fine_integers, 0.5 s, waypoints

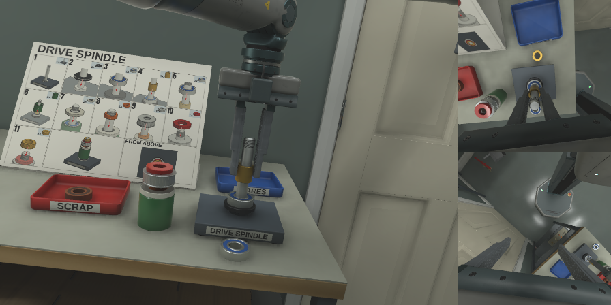R 372 -239 1244, 0 0 -100, 0 100 0, 128. L 529 165 988, 0 0 -100, -55 -84 0, 29. Base. Camera 79 562 1173, 76 -60 -26, -59 -80 13
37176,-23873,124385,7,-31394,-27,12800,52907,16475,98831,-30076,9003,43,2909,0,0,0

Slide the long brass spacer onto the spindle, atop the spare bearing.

37150,-23875,124390,7,-31393,-21,12800,52901,16590,95797,-30118,8880,55,4509,5,3,3
